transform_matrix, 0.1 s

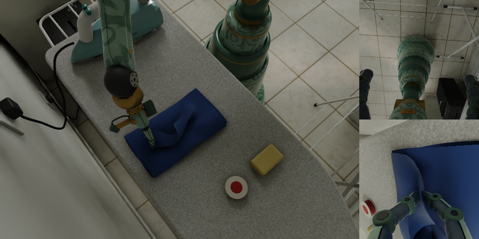R 207 -588 915, 57 -10 -81, -81 6 -58, 0, tips 0 -2 97, 0 3 98. L 357 -25 1144, 0 0 -100, 0 -100 0, 83, tips 0 50 96, 0 -49 97. Camera 383 -651 1533, -27 23 -94, 63 77 1
right matrix: -0.107 -0.813 0.572 0.207 -0.993 0.062 -0.098 -0.588 0.044 -0.578 -0.815 0.915; gripper: 0.000; thumb: 0.000 -0.002 0.097; index: 0.000 0.003 0.098
left matrix: 1.000 0.001 -0.002 0.357 0.001 -1.000 0.003 -0.025 -0.002 -0.003 -1.000 1.144; gripper: 0.083; thumb: 0.000 0.050 0.096; index: 0.000 -0.049 0.097

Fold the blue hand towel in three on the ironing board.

right thumb: 0.000 0.016 0.085; index: 0.000 -0.023 0.078
left matrix: 1.000 0.001 -0.002 0.357 0.001 -1.000 0.004 -0.025 -0.002 -0.004 -1.000 1.144
